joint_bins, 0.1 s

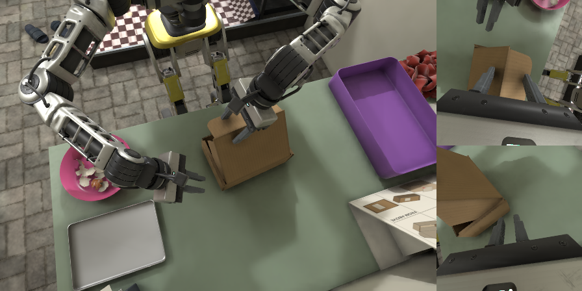R joints 70 51 -65 84 103 -63 -39, 561 -194 902, 29 61 -73, 90 -44 -1, 20. L joints 92 12 -77 78 100 -82 -23, 474 -67 977, -2 -41 -91, -100 0 2, 61. Torso joints 330. Base. Camera 674 -220 1498, -30 18 -94, 41 91 4

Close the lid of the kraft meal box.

131 112 130 98 133 116 102 47 128 128 128 128 128 128 128 141 128 128 128 128
